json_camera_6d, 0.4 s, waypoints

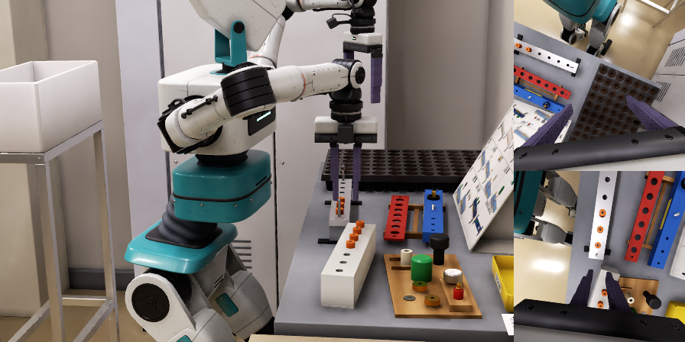R 190 50 1712, 2 96 26, 99 1 -13, 30. L 282 -204 2144, 3 97 25, -38 -22 90, 128. Base. Camera 615, -3 -97 -25
{"right": {"position": [0.190, 0.050, 1.712], "rotation": [0.130, -0.263, 0.956, 0.991, 0.012, -0.132], "gripper": 0.030}, "left": {"position": [0.282, -0.204, 2.144], "rotation": [-0.923, 0.121, -0.365, -0.384, -0.221, 0.897], "gripper": 0.128}, "base": [0.000, 0.000, 0.000]}

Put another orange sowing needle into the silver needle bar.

{"right": {"position": [0.185, 0.107, 1.569], "rotation": [0.130, -0.257, 0.958, 0.991, 0.008, -0.133], "gripper": 0.030}, "left": {"position": [0.282, -0.204, 2.143], "rotation": [-0.923, 0.122, -0.365, -0.384, -0.222, 0.896], "gripper": 0.128}, "base": [0.000, 0.000, 0.000]}
